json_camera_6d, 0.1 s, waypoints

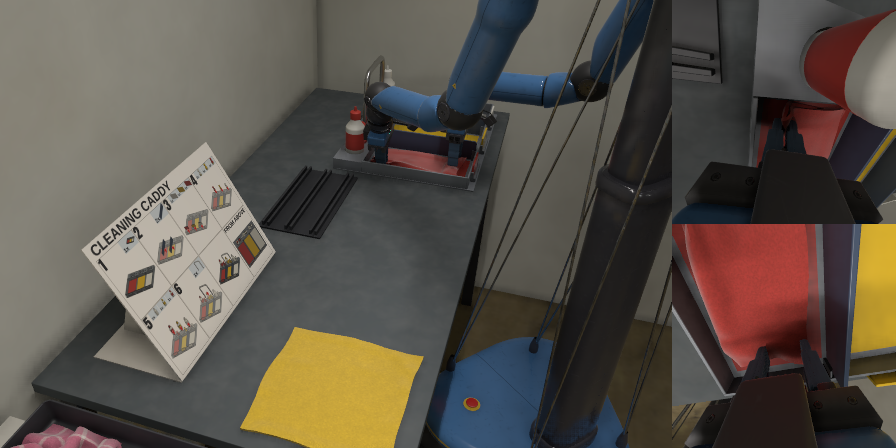R 336 -189 1798, 0 83 56, 32 -53 78, 45. L 131 -182 1804, 8 66 75, 31 -73 61, 8. Base. Camera 1708, 0 -83 -56
{"right": {"position": [0.336, -0.189, 1.798], "rotation": [-0.946, -0.179, 0.269, 0.323, -0.534, 0.781], "gripper": 0.045}, "left": {"position": [0.131, -0.182, 1.804], "rotation": [-0.945, -0.184, 0.270, 0.315, -0.729, 0.608], "gripper": 0.008}, "base": [0.000, 0.000, 0.000]}

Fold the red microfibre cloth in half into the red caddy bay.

{"right": {"position": [0.336, -0.185, 1.802], "rotation": [-0.946, -0.180, 0.268, 0.323, -0.535, 0.781], "gripper": 0.044}, "left": {"position": [0.131, -0.183, 1.804], "rotation": [-0.945, -0.185, 0.269, 0.315, -0.729, 0.608], "gripper": 0.008}, "base": [0.000, 0.000, 0.000]}
